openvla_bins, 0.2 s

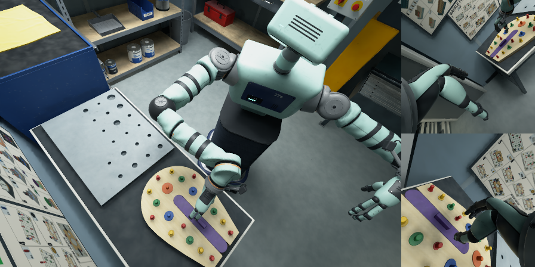R 1 260 626, -15 54 82, -63 59 -51, 47, tips 13 10 105, 18 69 105, 4 69 105. L 447 191 511, -13 53 84, 71 -55 45, 81, tips 13 10 103, 18 -89 104, 3 -90 105. Base. Camera 794, 13 -53 -84

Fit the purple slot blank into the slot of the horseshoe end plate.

121 95 130 128 129 127 180 128 126 128 128 130 128 128 130 128 128 128 128 128 128 128 255 128 128 128 128 128 128 128 128 128 128 128 128
